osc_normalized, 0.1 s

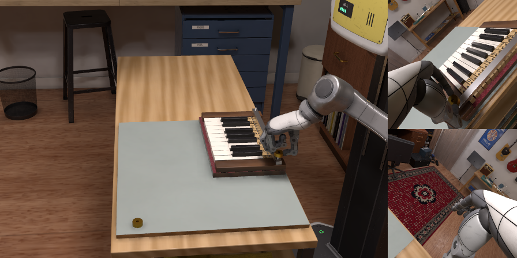R 595 -318 593, 0 0 -100, 100 0 0, 104, tips 9 -10 133, 25 112 135, 7 113 135, -11 113 131. L 385 101 72, -1 0 -100, -85 52 0, 9, tips 17 -33 122, 18 -68 123, 7 -48 68, -11 -46 60. Camera 1038 1061 810, -33 -79 -51, -93 37 3

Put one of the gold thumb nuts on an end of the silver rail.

[0.000, 0.000, 0.000, 0.000, 0.000, 0.000, -1.00, 0.000, 0.000, 0.000, 0.000, 0.000, 0.000, 0.000, 0.000, 0.000, 0.000, 0.000, 0.000, -0.003, -0.003, -0.007, 0.000, 0.000, 0.000, 1.00, 0.000, 0.000, 0.000, 0.000, 0.000, 0.000, 0.000, 0.000, 0.000, 0.000, 0.000, 0.000]
